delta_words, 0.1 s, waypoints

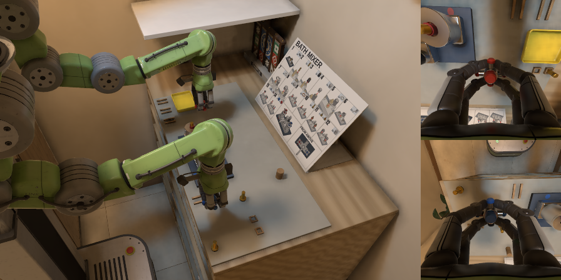R 4 782 519, 0 100 0, -33 0 94, 6, tips 18 -11 146, 18 11 146, -18 10 146, -18 -11 146. L -30 790 942, -1 100 0, -33 0 94, 5, tips 18 10 146, 18 -10 146, -18 -11 146, -18 10 146. Base. Camera 896, 0 72 69, 100 0 0

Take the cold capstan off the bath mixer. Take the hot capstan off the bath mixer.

R right 1 down 22 near 9 ccw 1 close 6t500509496i500486494m500487494r500515493 L down 19 away 2 cw 1 close 5t500487494i500519491m500519491r500481491 B500501500
